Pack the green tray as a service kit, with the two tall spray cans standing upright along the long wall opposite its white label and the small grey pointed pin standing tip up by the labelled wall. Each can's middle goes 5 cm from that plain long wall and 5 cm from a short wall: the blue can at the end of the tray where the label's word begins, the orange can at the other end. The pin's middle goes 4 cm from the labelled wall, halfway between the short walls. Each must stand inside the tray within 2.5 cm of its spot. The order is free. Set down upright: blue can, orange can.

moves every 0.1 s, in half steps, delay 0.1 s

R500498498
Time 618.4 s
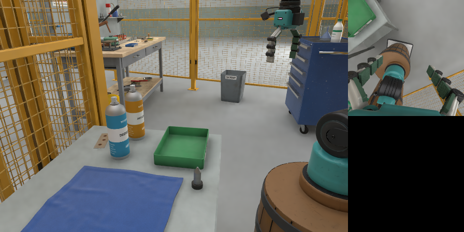C523 R596540471500600500583500556116

R495500493500498500500
R489504485500496500495
R480506478500494500500
R470508469500492500490
R459512459500488500500
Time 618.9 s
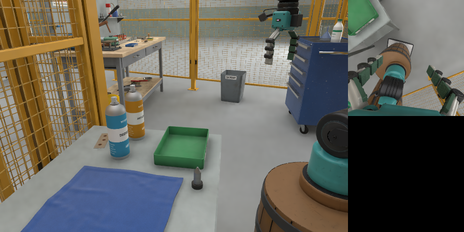C523 R592541468500600500581500559116

R453514452500486502484
R444516444500484502500
R438518436498480502478
R433518431498480502500
R429518430498480502485
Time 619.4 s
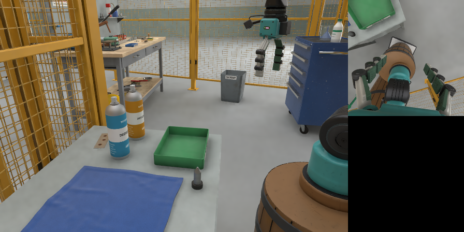C523 R577546452501600501570499571096

R429518428498480502500
R431520429498480502492
R431522429497480504500
R431524429497480504493
R431526431498478502500
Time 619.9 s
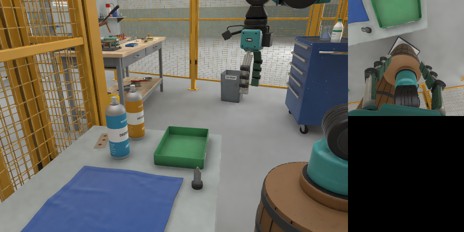C523 R558552433501600501556499583079

R428524434498478502493
R426524434498480502500
R429524430498480502492
R431524429498480502500
R434526433498480502497
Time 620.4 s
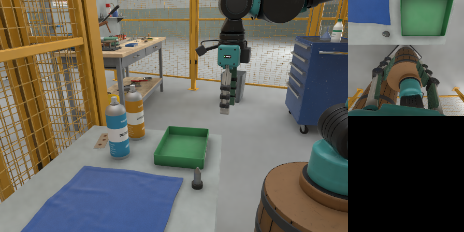C523 R538560414501600502538498593062

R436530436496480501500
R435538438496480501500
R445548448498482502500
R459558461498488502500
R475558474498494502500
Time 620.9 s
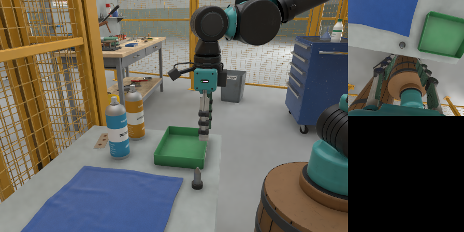C523 R522571398501600501521499598060

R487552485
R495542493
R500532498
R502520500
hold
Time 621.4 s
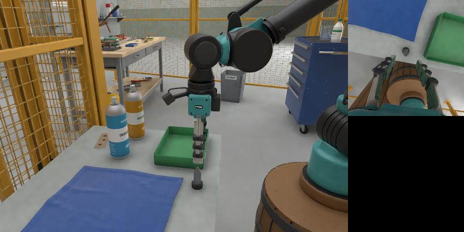C523 R519584395500600500519500598060

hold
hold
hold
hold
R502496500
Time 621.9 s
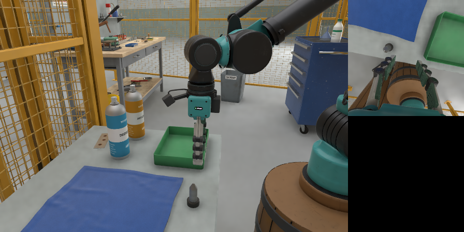C523 R519585395500600500519500598060

hold
hold
R500498498
R497500493
R495502487
R495502476
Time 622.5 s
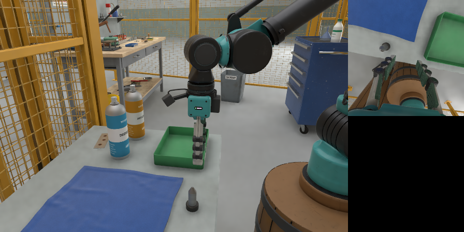C523 R519585394500600500519500598060

R494500468500498500500
R491500463
R490500461500500500500
R490500457
R489500455
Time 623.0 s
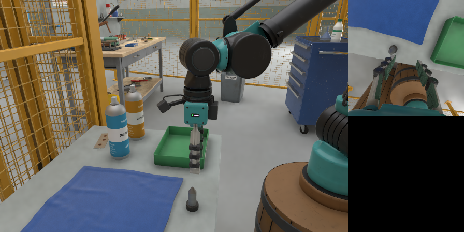C523 R516586385500600500519500598060

R488508459
R489518465500500500495
R493528474
R497536483498500502493
R500538492
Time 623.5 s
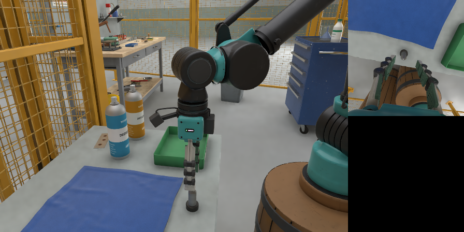C523 R513590375500600501519499598060

R501538496
R500534498
R502530498500498500497
R504522501
R502514500
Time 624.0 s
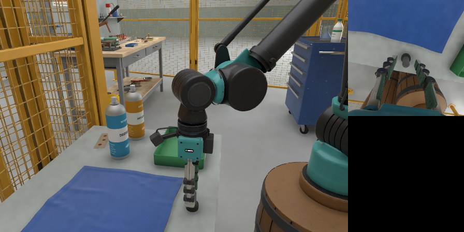C523 R513601374500600500518500598050

R502506500
hold
hold
R502498500500500500462
hold
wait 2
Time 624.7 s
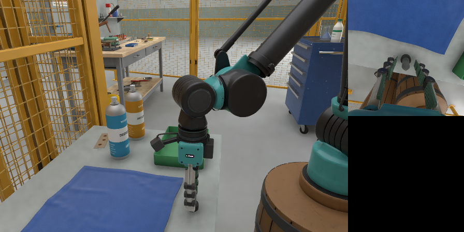C523 R513603374500600500518500598050

hold
hold
hold
hold
hold
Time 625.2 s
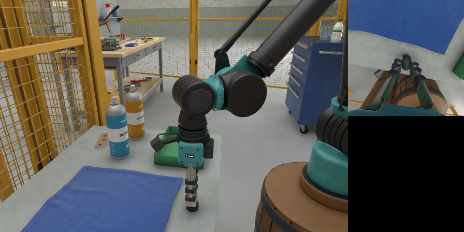C523 R513603374500600500518500598019

hold
R502486500500500500490
R504476501
R506464499
R504454499
R504442503
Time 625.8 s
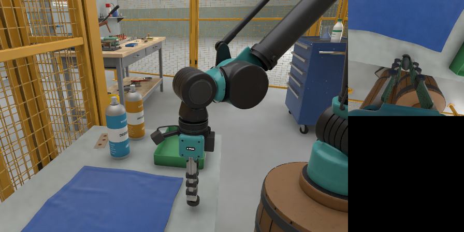C523 R513597374500600500518500598019

R502434511
R503440535
R504452560500502500500
R507474577
R510492582
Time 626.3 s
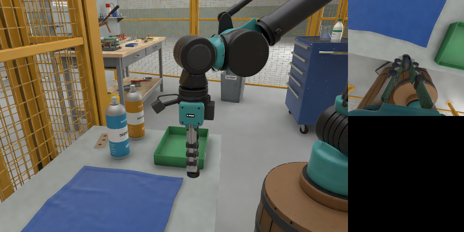C523 R514583384500600499519501598019

R510498582
R510498582
R509496584
R509496584
R509498584
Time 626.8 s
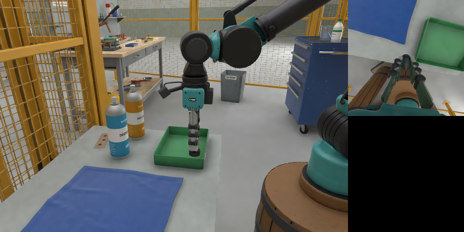C523 R516583407500600499519501598019

R509500586
R509498588
R507496585
R507504583
R506516579
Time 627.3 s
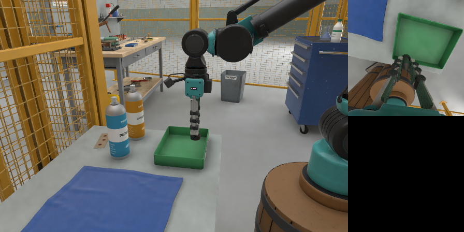C523 R518583430500600499519501598019

R506534560
R504548540
R502548521
R500540508
R500530500
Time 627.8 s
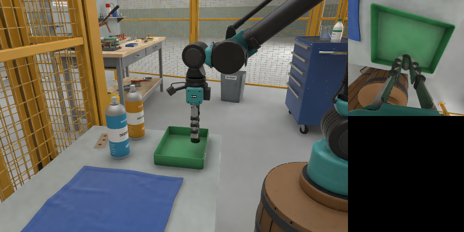C523 R519594443500600500519500598019

R501520496
R503508496
R502500498
R502496500500502500500
R500496500
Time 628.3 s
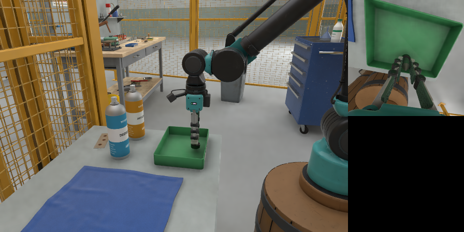C523 R519599443500600500519500598019

hold
hold
R500502500
R500506500
R500508500
R500508498
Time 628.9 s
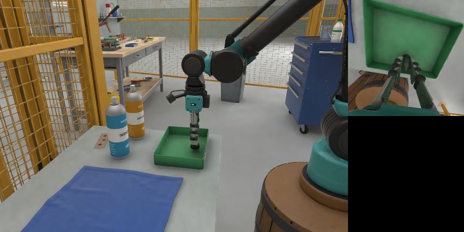C523 R519600443500600500520500598019

R498504498
R498500500
R500502500
hold
R500502500
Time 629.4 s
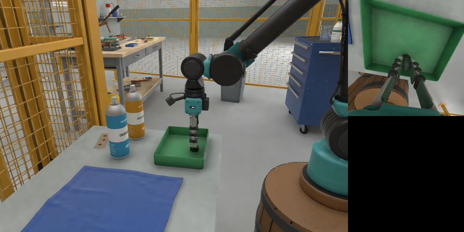C523 R519602443500600500520500598019

R500502500
R500496500
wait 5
R502498498500500500527
hold
R500498500
R500498500
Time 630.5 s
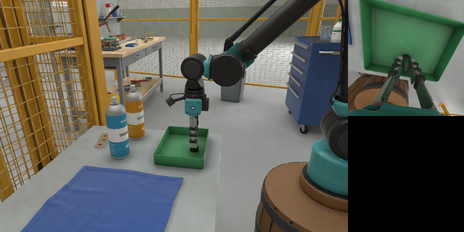C523 R518602443500600500520500598020

hold
hold
hold
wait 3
R500488498
R500476498
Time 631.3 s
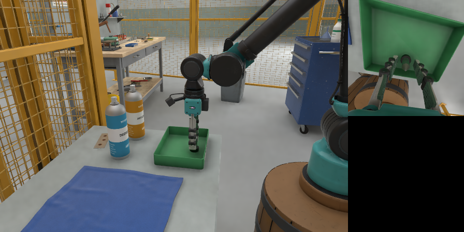C523 R518602443500600500520500598046

R502462500
R502452502500500500503
R502440500
R500428498500500500512
R498420498500510500500
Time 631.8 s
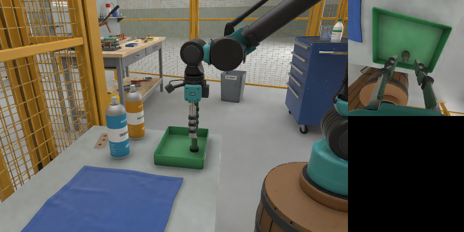C523 R518589443501600500520500598050

R498414500502520500510
R494414499502522500500
R488418500500522502511
R475420501500524502500
R463424501500524500512
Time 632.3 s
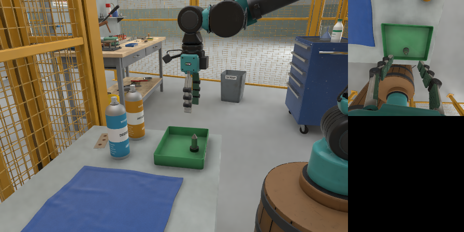C523 R516566443500600500537500593074

R450432496500524500500
R438438493500524500512
R428450493500524500500
R419464496500524502512
R418478493500522502500
